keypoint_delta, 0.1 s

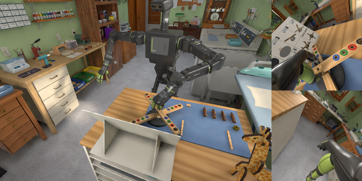R -315 640 1145, 0 100 0, -54 0 -84, 96, tips 15 -12 123, 21 106 124, 4 106 125, -13 107 122, -28 104 102. L 123 569 636, 0 100 1, 91 0 40, 24, tips 14 -23 124, 24 -63 125, 6 -63 125, -10 -43 56, -22 -42 51. Base. Camera 1503, -2 56 83, 100 3 0

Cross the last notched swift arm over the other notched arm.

R500500500t500500500 L501502500486501494513500506t502477493i498511496m499511495r500500500l501501501 B500500500
